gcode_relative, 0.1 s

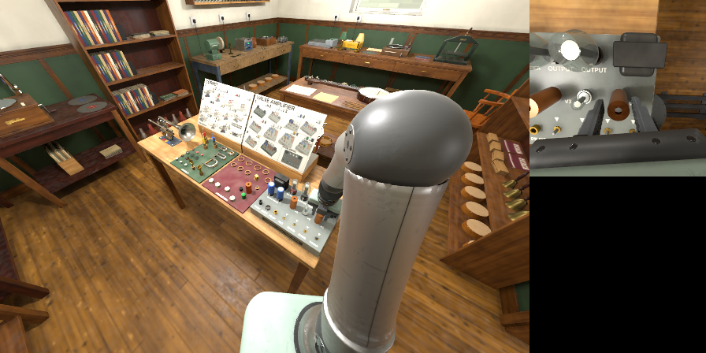R 411 -33 107, 9 -4 -100, -43 -90 -1, 40. Head 5 46. Camera 13 156 718, 70 6 -72, 8 -100 0

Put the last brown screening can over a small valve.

G91 G1 X-0.1 Y0.0 Z5.7
